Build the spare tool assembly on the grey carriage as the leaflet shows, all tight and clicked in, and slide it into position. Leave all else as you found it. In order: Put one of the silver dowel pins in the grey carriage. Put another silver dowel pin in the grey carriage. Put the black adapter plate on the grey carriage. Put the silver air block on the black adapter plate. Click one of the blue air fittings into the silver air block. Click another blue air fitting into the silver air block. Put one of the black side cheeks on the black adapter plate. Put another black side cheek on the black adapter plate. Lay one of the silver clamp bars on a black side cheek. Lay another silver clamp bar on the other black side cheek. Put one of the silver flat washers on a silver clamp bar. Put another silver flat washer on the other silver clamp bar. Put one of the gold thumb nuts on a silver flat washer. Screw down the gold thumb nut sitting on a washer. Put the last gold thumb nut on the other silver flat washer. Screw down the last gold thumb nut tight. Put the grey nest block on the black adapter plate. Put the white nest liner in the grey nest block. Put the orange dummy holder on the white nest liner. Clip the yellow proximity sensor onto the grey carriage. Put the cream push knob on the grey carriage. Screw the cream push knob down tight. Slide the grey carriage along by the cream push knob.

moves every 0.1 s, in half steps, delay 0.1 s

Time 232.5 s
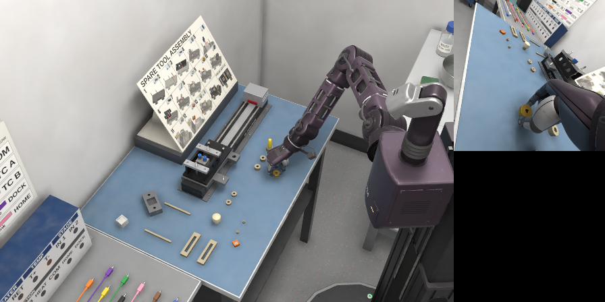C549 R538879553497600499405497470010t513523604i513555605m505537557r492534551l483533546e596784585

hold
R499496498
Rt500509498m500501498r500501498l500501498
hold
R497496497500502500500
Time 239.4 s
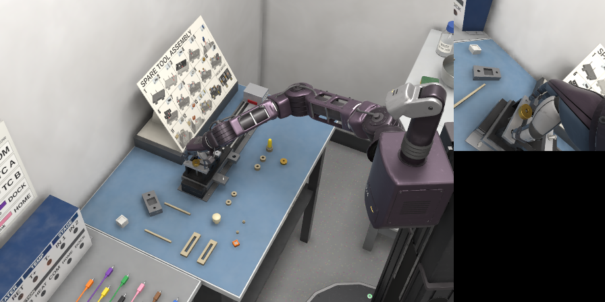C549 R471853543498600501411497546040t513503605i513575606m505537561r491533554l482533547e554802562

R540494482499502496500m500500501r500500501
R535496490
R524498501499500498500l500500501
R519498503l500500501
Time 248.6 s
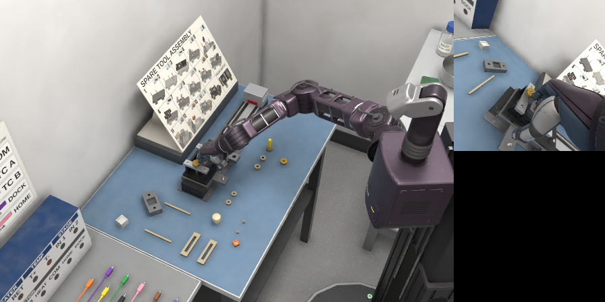C549 R481853537500600500412500547036t513503605i513567605m505537562r492534556l482533550e557804565

R487500488i501508500
R486500491i501510500
R485500495i500511500
R486500501i500511499
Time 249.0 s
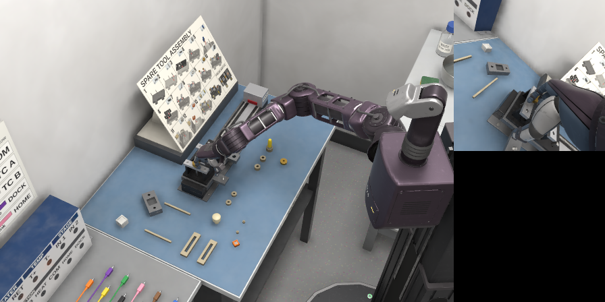C549 R479853535500600500412500547037t513503605i514570606m505537562r492534556l482533550e555804563

R487500505i499511499
R491500510i499510498
R494500513i498508498
R497498514
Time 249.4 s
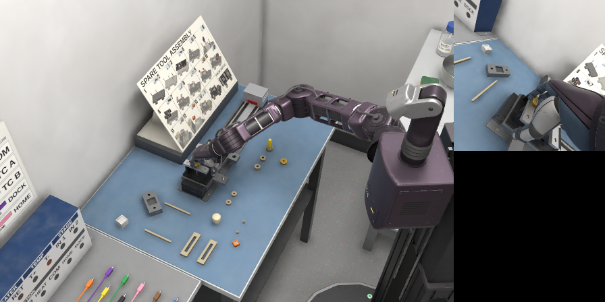C549 R476853536500600500412500547041t513503605i515578605m505537562r492534556l482533550e555804562

R501498514i497503499e503490507
R506498515i497499500
R509498512i499495501
R511498511i500493501
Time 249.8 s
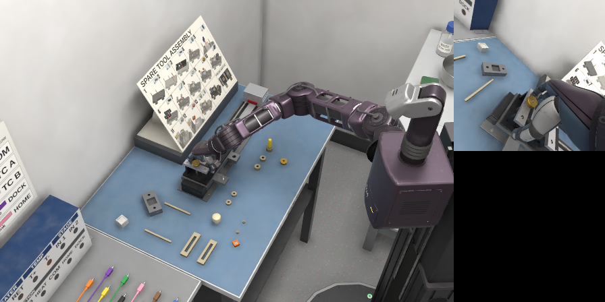C549 R476853540500600500412500547044t513503605i512583604m505537562r492534556l482533550e556803564

R514500507i500492502
R517500504i500492501
R517498500i500492501
R516498496i501491501
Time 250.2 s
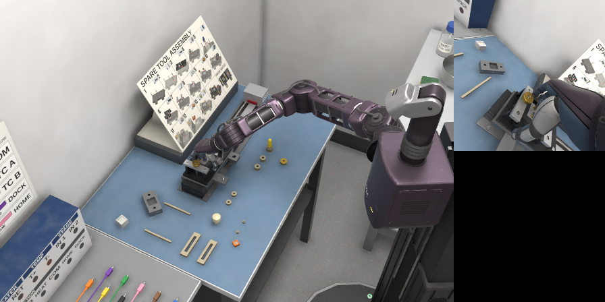C549 R479853542500600500412500547042t513503605i512579605m505537562r492534556l482533550e558802566

R515498490i501491501
R514498486
R510498483i502492501
R504500479
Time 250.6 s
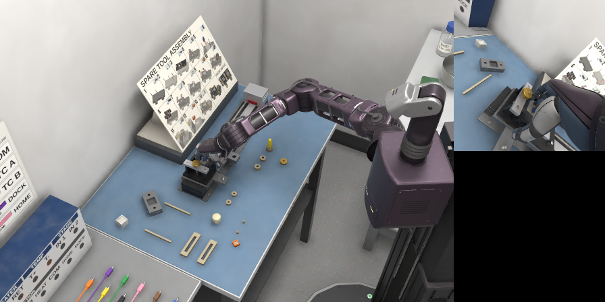C549 R481853541500600500412500548040t513503605i511575605m505537562r492534556l482533550e559802567

R499500477
R497500475
R491500478i503501500
R488500481i503504500
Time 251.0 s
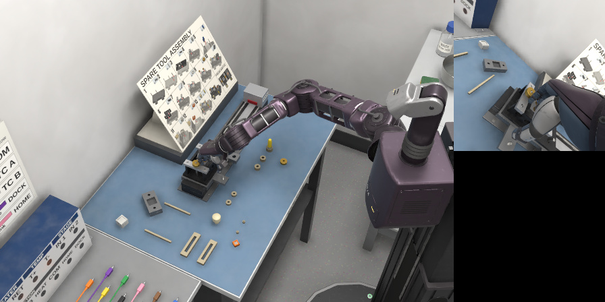C549 R481853537500600500412500547036t513503605i512567606m505537562r492534556l482533550e557803565

R486500486i503507500
R486500491i502509500
R485500495i501510500
R486500501i500510499
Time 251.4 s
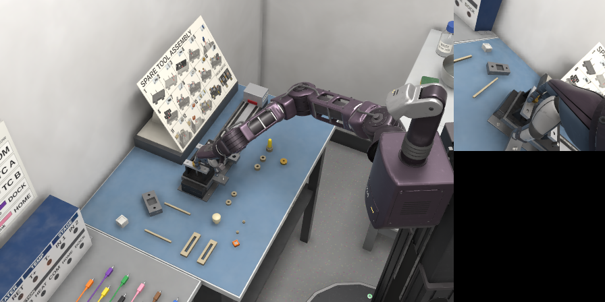C549 R479853535500600500412500547037t513503605i515570606m505537562r492534556l482533550e555804563

R487500505i500509499
R490498508i500509499
R494498513i498507499
R497498514i497505499
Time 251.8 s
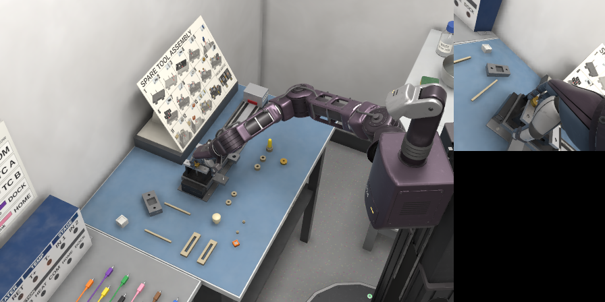C549 R476853536500600500412500547041t513503605i516577606m505537562r492534556l482533550e554804563

R500498517i496503499
R505498517i496501499
R509498516
R512498513i497497500
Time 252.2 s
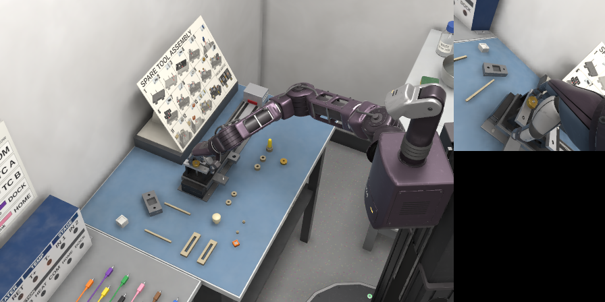C549 R476854539500600500411500546044t513503605i514582604m505537562r492534556l482533550e556803564

R514498509i498495500
R517498504i499494501
R515498500i500494501
R516498498i500492501
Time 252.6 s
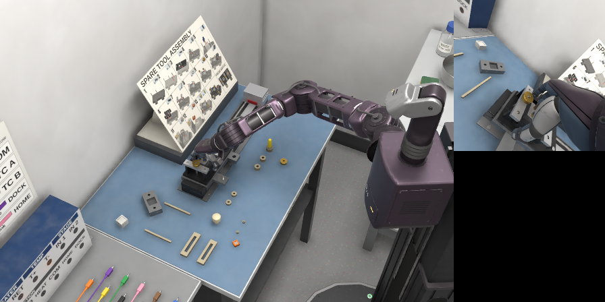C549 R479854541500600500412500547043t513503605i511581604m505537562r492534556l482533550e558803566

R514498492i501492501
R512498487i502493501
R509498484
R505498481
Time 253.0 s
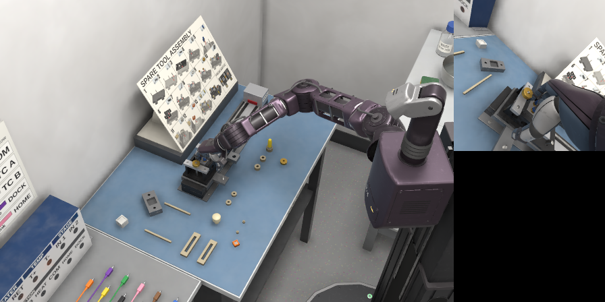C549 R481853541500600500412500547041t513503605i510576605m505537562r492534556l482533550e559803566

R500498478i503495501
R497498475
R490500476i504499501
R487500479
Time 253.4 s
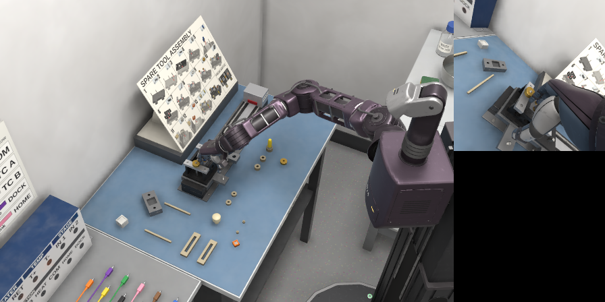C549 R482853538500600500412500548037t513503605i511569606m505537562r492534556l482533550e557804565

R483500485i504506500
R484500491i503508500
R486500497i501507499
R488500503i501508499
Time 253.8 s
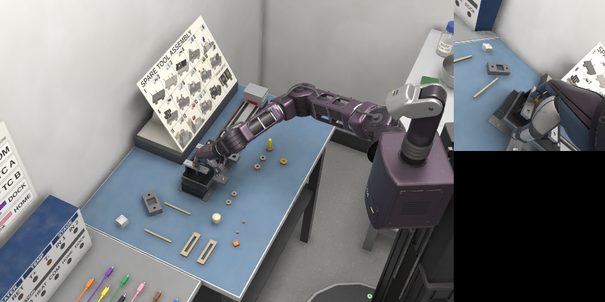C549 R478853535500600500412500547038t513503605i516572606m505537562r492534556l482533550e555804563

R489498504i499506499
R492498507i498506499
R496498510i497505499
R497500514i497505499
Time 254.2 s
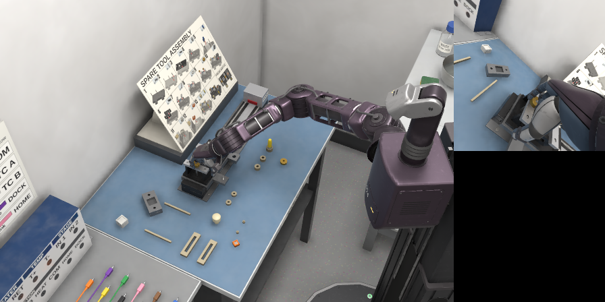C549 R476853536500600500412500547041t513503605i516576605m505537562r492534556l482533550e555804562

R502500516e503490507
R507498517
R512498514i497498501
R513498510i497496501
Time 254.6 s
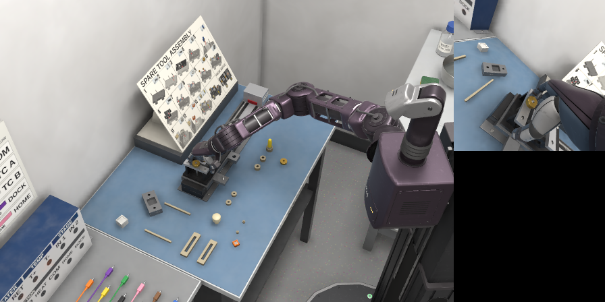C549 R476853539500600500412500547043t513503605i514581604m505537562r492534556l482533550e556803564

R514498507i497494501
R515498505i499493501
R516498509i500493501
R516498513i501493501
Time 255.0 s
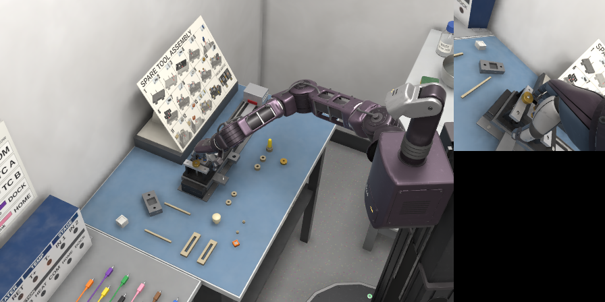C549 R479853542500600500412500547042t513503605i511577605m505537562r492534556l482533550e558802566

R510498509
Ri502500500
Ri501502500
hold
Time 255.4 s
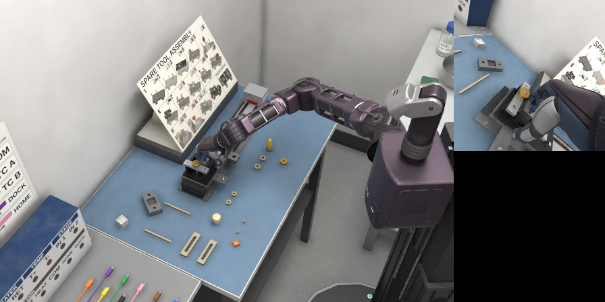C549 R480853543500600500412500547039t513503605i512574606m505537562r492534556l482533550e559802567

hold
R501484497t500510500i500491500
R497474497
R464478495t500510500i500491500
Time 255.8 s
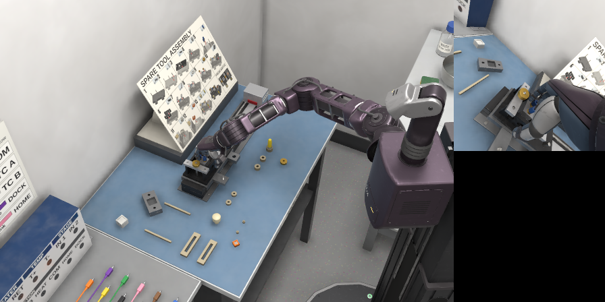C549 R480851543500600500412500547030t513510605i512569606m505537562r492534556l482533550e559801567

R434492492t500501500i500500499
R443512493t500507499i501493499m500500498r500500498l501501499
R476524494500494500500t500502500i500497500m499500500r500501500l501500500
R499520498500458500500t500500499i500498500m499500500
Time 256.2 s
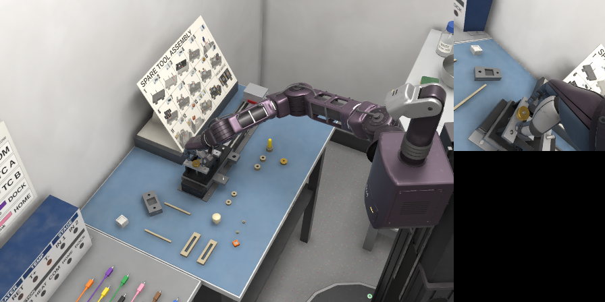C549 R470853542501600500411501546021t513516604i513562605m505537561r492534555l482533549e553803561

R504506500501422502500t500499500m500500501r500500501
R504500500501404502500
R502498499498402501500t500501500e514478518
R499498498498406501500
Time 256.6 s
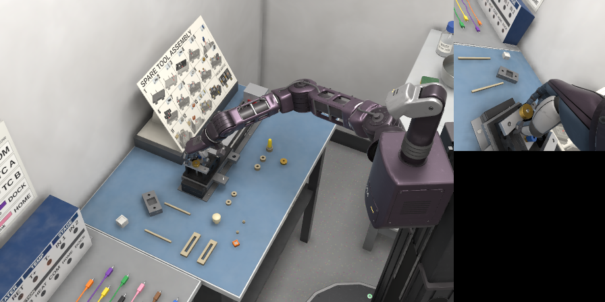C549 R471854542501600500401501489023t513515604i513564605m505537562r492534556l483533550e556800565

R498496501499408503500
R501498497499408503500
R502498499500402500500
R501498497500410500500e438494436
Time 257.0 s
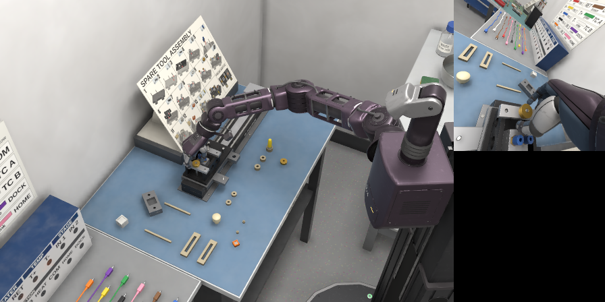C549 R470854543501600500433501425022t513515604i513564605m505537562r492534556l483533550e551801560

R501496493498446501500
R502496495501480502500
hold
hold
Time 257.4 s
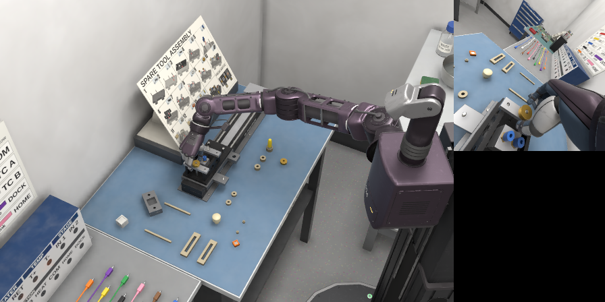C549 R470854542500600500446500416022t513515604i513564605m505537562r492534556l483533550e545800555

R502498499
hold
hold
hold
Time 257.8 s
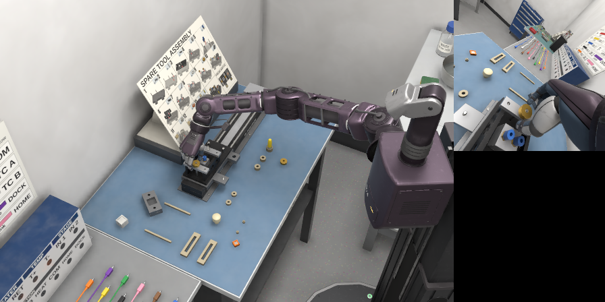C549 R470854542500600500446500416022t513515604i513564605m505537562r492534556l483533550e545800555

Rt500503500i500497500
R503498497t500512500i500488500
hold
R503498497500502500500t500510500i501490500
R503498497500516500500t501507498i501493498m500500499r500500499
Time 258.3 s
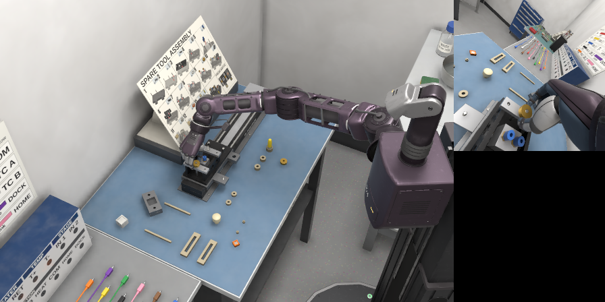C549 R470854542500600500445500416012t512522605i512556606m505537562r492534556l483533550e545799555

R503498497500532500500t502520493i503480492m500500497r500500497l500500498
R503498497500540500500t504531485i505470484
R503498497500542500500t505532485m500500497
R505496496500542500500t508534484i507468483m500500497r500500498l501500498
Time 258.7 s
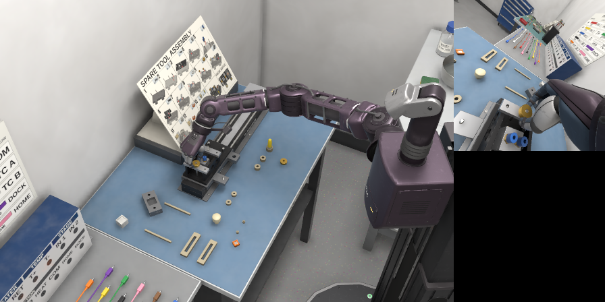C549 R470854542500600500429501429008t509524604i513553605m505537560r492534553l482533548e551800561

R505496496499542503500r500500498
R505496496499542503500t511533484m500500497r500500498l501500498
R505496496500542500500t512534484i506470484r500500498l500500498
R503496497500542500500
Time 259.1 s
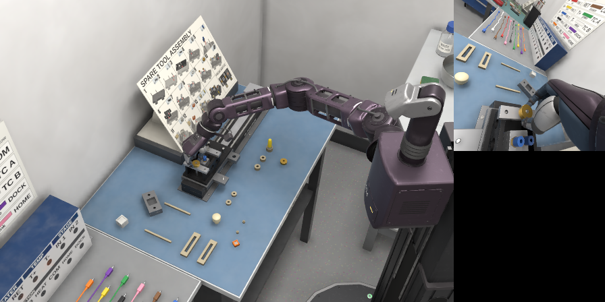C549 R470854542500600500412500453008t507525603i513553605m505537556r492533551l483533546e555798565

R503496497500542500500t513533484m500500498r500500498l500500498
R503496497500542500500e505488507
R502496495500542500500
R502496495500542500500t513533484m500501498r500501499l500501499
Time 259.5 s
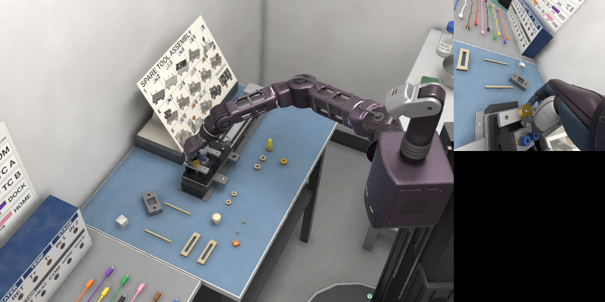C549 R470854543500600500402500480007t508525604i513553605m505537554r492533549l482533544e556797566

R502496495500542500500
R501496493500544500500
R503496492500544500500
R501496493501542502500t513534483r499501499l500501499
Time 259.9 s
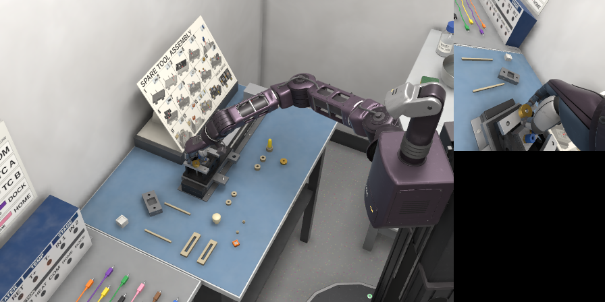C549 R470854543500600500401500513008t508525604i513553605m505538552r492534548l482534543e555798566

R501496493502542499500
R501496493502542499500
R501496491500542500500t514534483r500501499l500501500
R501496491500542500500
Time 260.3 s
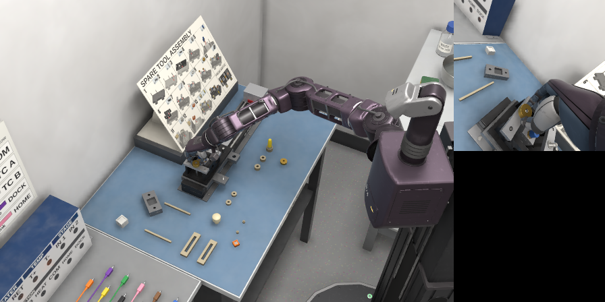C549 R471854543500600500408500540008t508525604i513553605m505538552r491535547l482535543e553799563

R501496491500542500500
R499496492500532500500
R499496492500522500500
R499496492500516500500t515534483i506470485
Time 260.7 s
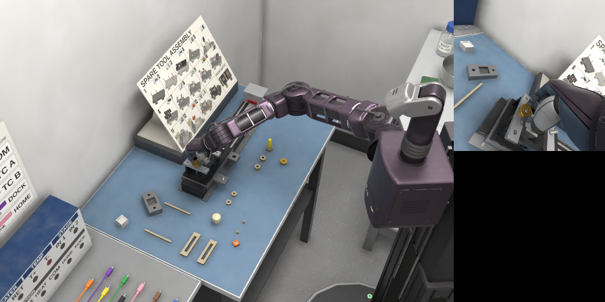C549 R471854543500600500419500558008t509525604i513553605m505538552r491536547l482535543e550801560

R501498497500498500500
hold
hold
hold
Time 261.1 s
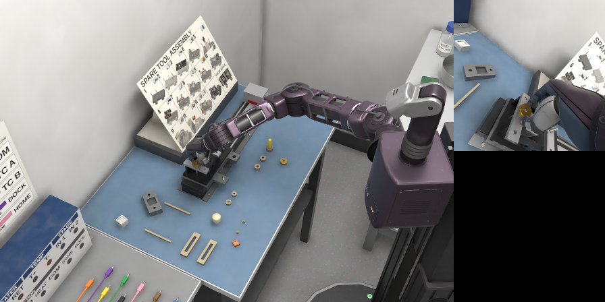C549 R471854543500600500419500558008t511525604i513553605m505538552r491536547l482535543e551801560

hold
R496496489500510500500
R491496484500520500500e479496480
R491496484500526500500t514534482e477488479
R492494486500526500500e477484481
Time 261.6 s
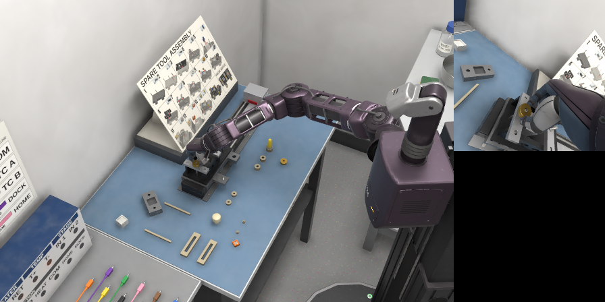C549 R471854543500600500425500567008t509525604i513553605m505538552r491536547l482535543e548800558

R493494488500520500500e481488484
R496496491500514500500e487490490
R497496493501510502500e491492493
R497496493500510500500t510533483i507469484e490494491
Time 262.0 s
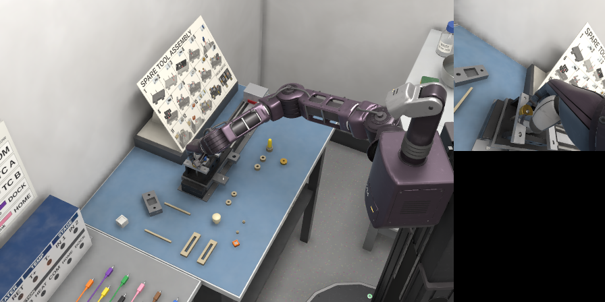C549 R470854542500600500432500574008t515525604i513554605m505538552r491536547l482535543e546798556

R495496493500510500500e493494492
R495496493500508500500e493496492
R497496493500506500500e493496494
hold
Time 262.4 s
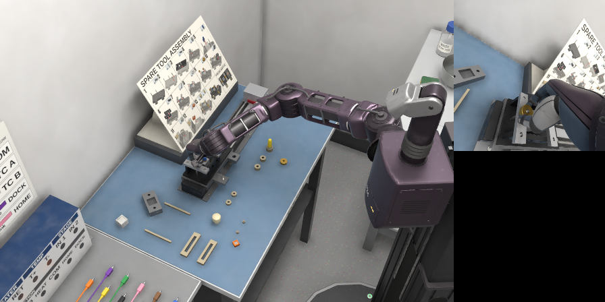C549 R470854542500600500437500577009t515525604i513554605m505538552r491536547l482535543e545797555

hold
R501500497500500500500
hold
hold
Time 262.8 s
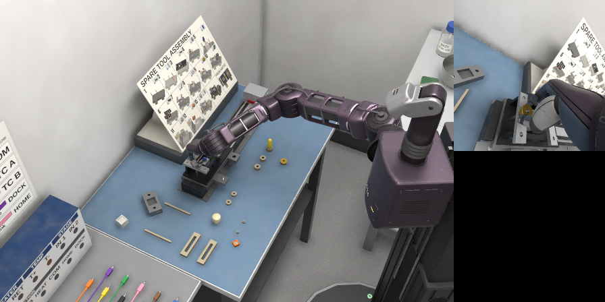C549 R471854542500600500437500578008t516525604i513554605m505538552r491536547l482535543e545797556

R498498494500500500500t507533484
hold
R501500497
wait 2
Rt505532484i507468483
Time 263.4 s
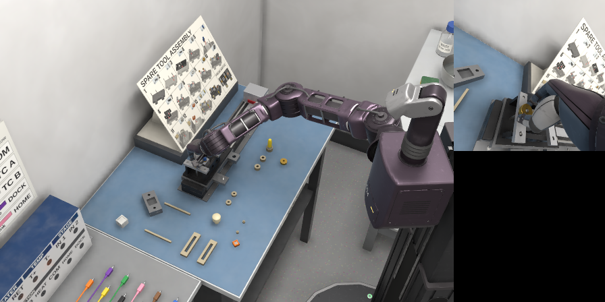C549 R471854543500600500436500577008t516525604i513554605m505538552r491536547l482535543e545797556

Rt504521492i504479492
Rt501504499i501496499
Rt500498500i499502500
Rt501496500i499504500
Rt500492500i499507500m500500502r500499501l500499501
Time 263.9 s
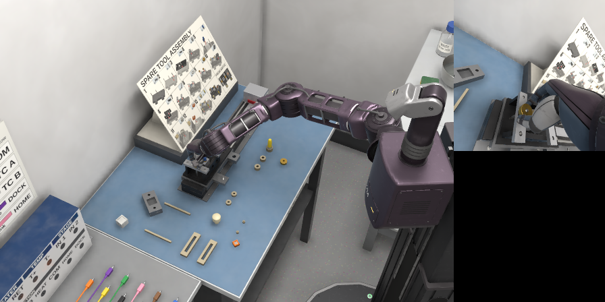C549 R471854542500600500437500577011t516523604i513556606m505538552r491536547l482535543e545797556

Rt499491500i500508499m500499505r500498503l500500502
Rt497495500i499505499m500498506r500499505l500499503
Ri500502500m500499506r500499504l501498505
Rm500500505
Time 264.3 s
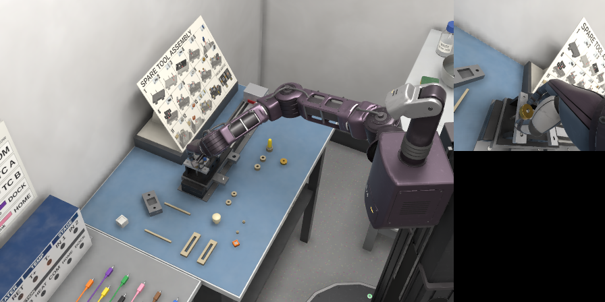C549 R471854542500600500437500578022t514515604i512563605m505536558r492534551l481535545e545797556

Rt499501500i500499500r500500502l500500502
Ri500499500r500500502l500500501
Rm500500501l500500501
R501494497r500500502
R501490497l500500501
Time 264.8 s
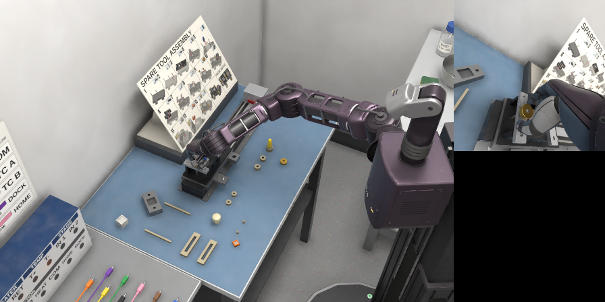C549 R471854542500600500437500578021t513516604i513563605m505536562r492534554l482533549e545797556

R501478497e500478506
R504458500500498500500r500500501e498460512
R519446514500494500500e514444531
R548454539500490500500e545452558
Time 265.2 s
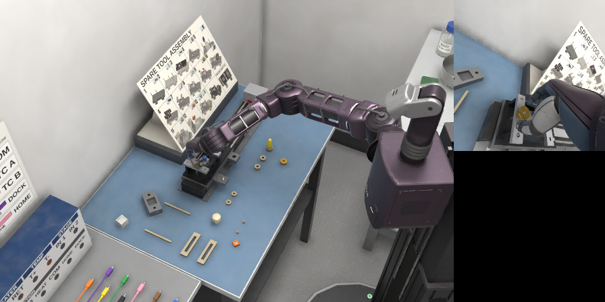C549 R471848543500600500436500577021t513516604i513563605m505536562r492534555l482533550e546790558

R577480562500488500500e573472574
R596514574500486500500e594492579
R606540572500484500500e607502574
R611554561500482500500e607500563
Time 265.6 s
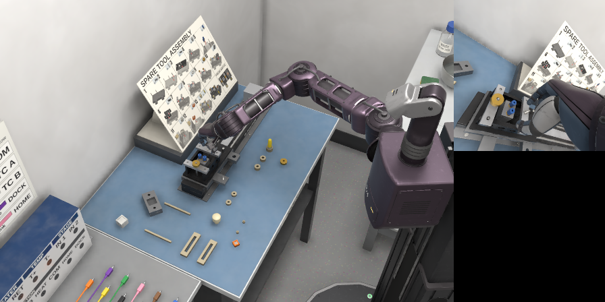C549 R486847555500600501430499571021t513516604i513563605m505536562r492534556l482533550e563787573

R613558552501482502500
R616562542501482502500
R617562533500484500500
R620564525502484499500
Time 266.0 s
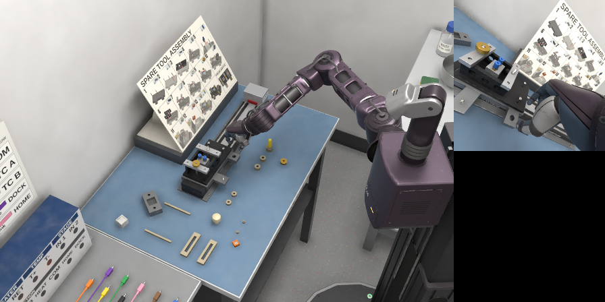C549 R511860566498600501420498560021t513516604i513563605m505536562r492534556l482533550e583786582

R616560516500484500500
R606554507500484500500
R593546501500486500500
R581540498500490500500
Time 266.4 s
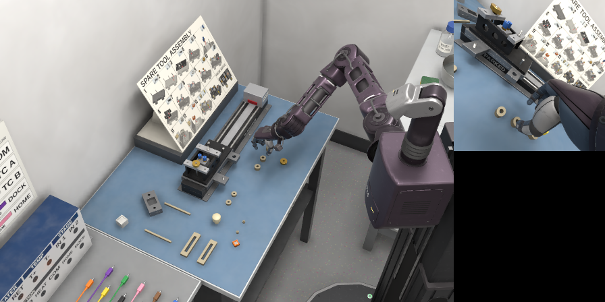C549 R531870569498600502415497552021t513516604i513563605m505536562r492534556l482533550e596783585

R567534495500492500500
R553526494500494500500
R538518493499494498500
R520510496
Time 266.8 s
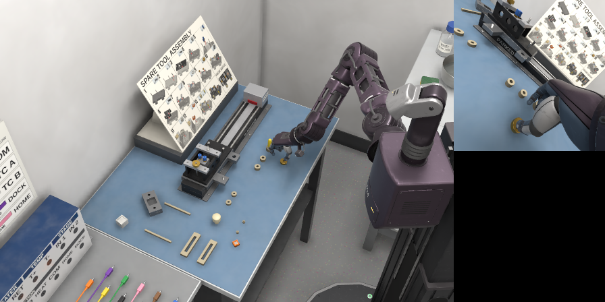C549 R545877568498600501412497547021t513516604i513563605m505536562r492534556l482533550e600782585

hold
R499500498
hold
hold
hold
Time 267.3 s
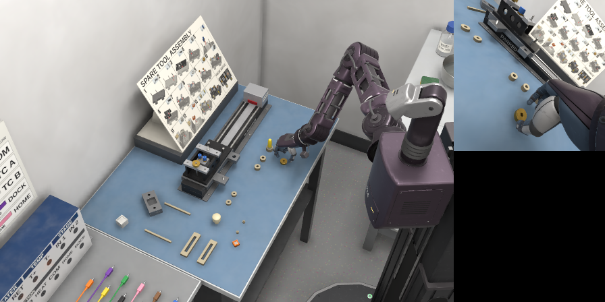C549 R545877568498600501412498547021t513516604i513563605m505536562r492534556l482533550e600782585

hold
hold
R497500499
hold
R497500499
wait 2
R500510500501500502500t499499500
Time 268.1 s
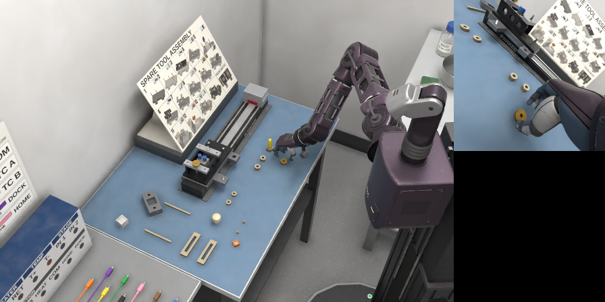C549 R545878568498600501412498547021t513516604i513563605m505536562r492534556l482533550e600783585

R502522499
R502524499
R501518497
R500510500
